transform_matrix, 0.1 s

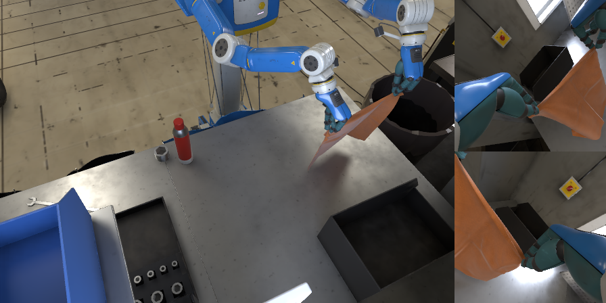R 780 -61 288, 0 0 -100, 98 19 0, 0, tips 14 37 125, 17 51 125, 7 46 63. L 772 169 342, 0 -1 -100, -97 24 0, 0, tips 14 -40 125, 17 -52 126, 7 -45 63. Base. Camera 1188 -585 999, -53 24 -82, 41 91 -1
right matrix: -0.187 0.982 -0.005 0.780 0.982 0.187 0.002 -0.061 0.003 -0.004 -1.000 0.288; gripper: 0.000; thumb: 0.014 0.037 0.125; index: 0.017 0.051 0.125; middle: 0.007 0.046 0.063
left matrix: -0.235 -0.972 -0.004 0.772 -0.972 0.235 -0.008 0.169 0.009 0.002 -1.000 0.342; gripper: 0.000; thumb: 0.014 -0.040 0.125; index: 0.017 -0.052 0.126; middle: 0.007 -0.045 0.063
base: 0.000 0.000 0.000

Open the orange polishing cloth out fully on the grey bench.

right matrix: -0.186 0.983 0.006 0.792 0.983 0.186 0.001 -0.059 0.000 0.006 -1.000 0.292; thumb: 0.018 0.064 0.115; index: 0.022 0.027 0.114; middle: 0.007 0.045 0.063
left matrix: -0.233 -0.972 0.005 0.783 -0.972 0.233 -0.003 0.172 0.002 -0.005 -1.000 0.346; thumb: 0.017 -0.064 0.115; index: 0.020 -0.030 0.116
